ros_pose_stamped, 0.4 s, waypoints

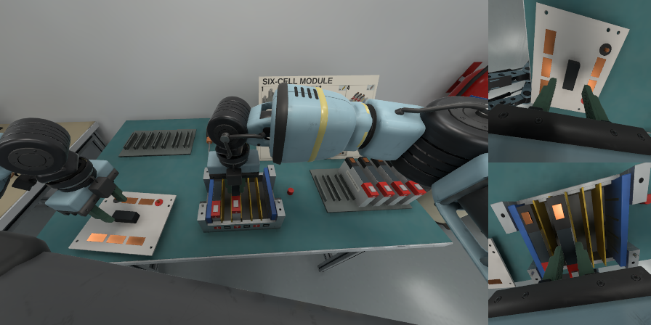R 425 74 105, 1 0 -100, 21 -98 0, 22. L 323 368 95, -1 -1 -100, 100 8 -1, 46. Base. Head 9 48. Camera 184 12 478, 66 11 -74, 16 -99 0
right_pose: {position: {x: 0.4246, y: 0.0740, z: 0.1046}, orientation: {x: -0.994, y: -0.108, z: -0.005, w: 0.000}}
right_gripper: {position: 0.0217}
left_pose: {position: {x: 0.3231, y: 0.3683, z: 0.0947}, orientation: {x: -0.677, y: -0.736, z: 0.005, w: 0.001}}
left_gripper: {position: 0.0459}
base: {forward: 0.0000, left: 0.0000, turn_left: 0.000}
head: {pan: 0.158, tilt: 0.832}

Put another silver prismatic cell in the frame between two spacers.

right_pose: {position: {x: 0.4249, y: 0.0738, z: 0.0828}, orientation: {x: -0.994, y: -0.108, z: -0.004, w: -0.001}}
right_gripper: {position: 0.0317}
left_pose: {position: {x: 0.3226, y: 0.3684, z: 0.0950}, orientation: {x: -0.677, y: -0.736, z: 0.005, w: 0.001}}
base: {forward: 0.0000, left: 0.0001, turn_left: 0.000}
